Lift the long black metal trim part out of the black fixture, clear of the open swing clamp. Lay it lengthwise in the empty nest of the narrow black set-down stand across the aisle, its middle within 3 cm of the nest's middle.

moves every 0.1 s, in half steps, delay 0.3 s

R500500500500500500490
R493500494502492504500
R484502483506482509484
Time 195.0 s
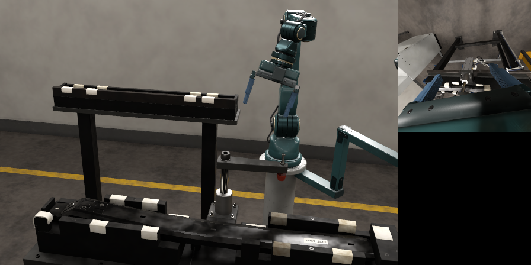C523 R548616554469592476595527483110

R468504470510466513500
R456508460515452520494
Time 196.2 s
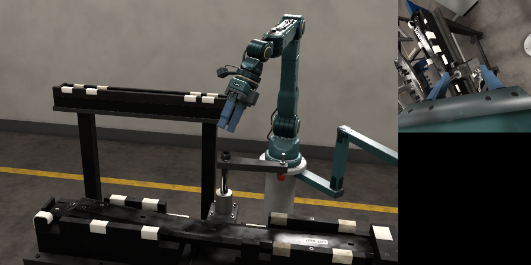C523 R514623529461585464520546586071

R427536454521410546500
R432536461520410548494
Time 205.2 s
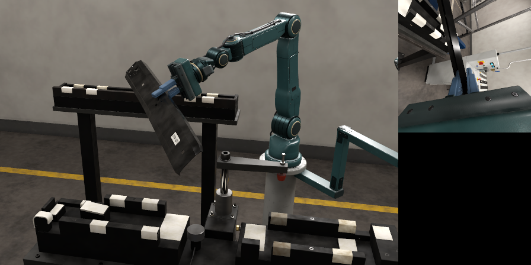C523 R468606552419537454462408492011

R470502612501540502500
R473500613501540502500
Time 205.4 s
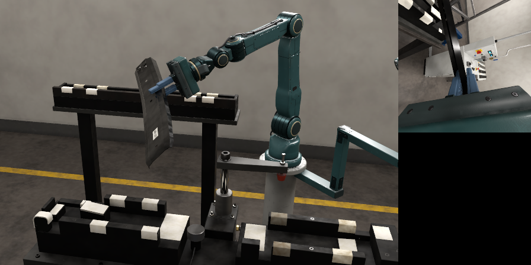C523 R465607563414538466460408498011

R474502616501540502500
R475502614500540500500
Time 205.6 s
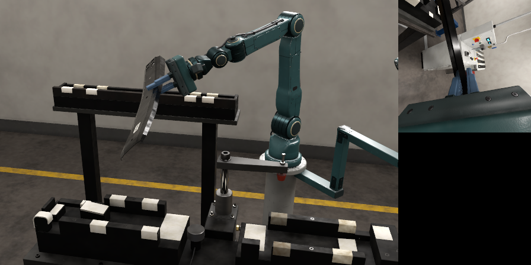C523 R463608572411538475460408501011

R474506610500540500500
R475506608500540500500
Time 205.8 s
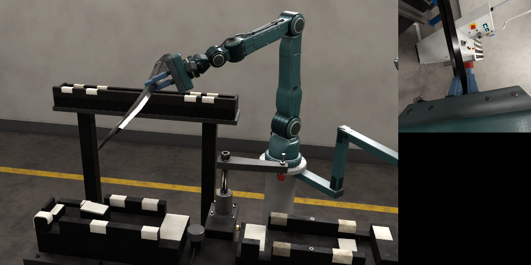C523 R459608586408538491462408508011

R474508606501540502500
R477506602501540502500
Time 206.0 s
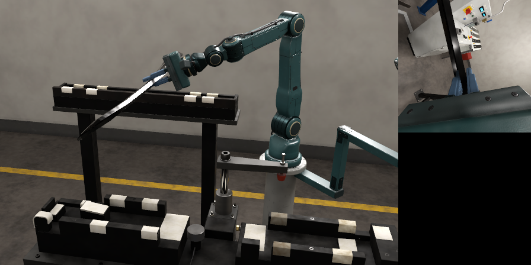C523 R458608594408538501462408512011

R478508600500540500500
R481508603500540500500
